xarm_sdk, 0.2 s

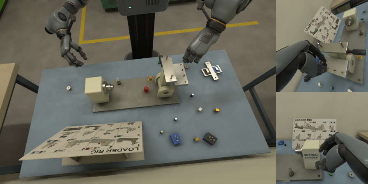R 398 -352 193, 40 54 -74, 91 -33 26, 29, tips 17 24 124, 26 69 125, 6 70 125, -13 40 66. L 517 150 267, 2 -5 -100, -70 71 -5, 1, tips 17 -35 123, 25 -59 125, 6 -45 63, -14 -42 56. Base. Camera 851 -77 752, -40 -1 -92, 10 99 -5
right.set_servo_cartesian([397.8, -351.8, 193.5, 160.9, -38.5, 82.4])
right.set_gripper_position(256)
right.move_thumb(17.1, 24.2, 123.7)
right.move_index(25.5, 69.2, 124.7)
right.move_middle(5.6, 69.8, 124.6)
right.move_ring(-13.1, 40.2, 66.5)
left.set_servo_cartesian([516.9, 149.6, 267.0, -176.9, -1.0, -135.6])
left.set_gripper_position(6)
left.move_thumb(17.0, -35.1, 123.5)
left.move_index(24.6, -59.1, 124.8)
left.move_middle(5.6, -45.5, 63.4)
left.move_ring(-13.5, -42.5, 56.2)
base.move(0.0, 0.0, 0.0)

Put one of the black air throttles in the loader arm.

right.set_servo_cartesian([398.0, -352.3, 193.1, 160.9, -38.5, 82.3])
right.set_gripper_position(257)
right.move_thumb(17.2, 24.2, 123.7)
right.move_index(25.5, 69.3, 124.7)
right.move_middle(5.6, 69.8, 124.7)
right.move_ring(-13.3, 40.6, 66.2)
left.set_servo_cartesian([517.4, 148.7, 248.9, -177.1, -0.9, -135.5])
left.set_gripper_position(0)
left.move_thumb(21.2, -50.4, 118.3)
left.move_index(23.6, -43.5, 118.8)
left.move_middle(5.6, -45.5, 63.3)
left.move_ring(-13.4, -42.5, 56.1)
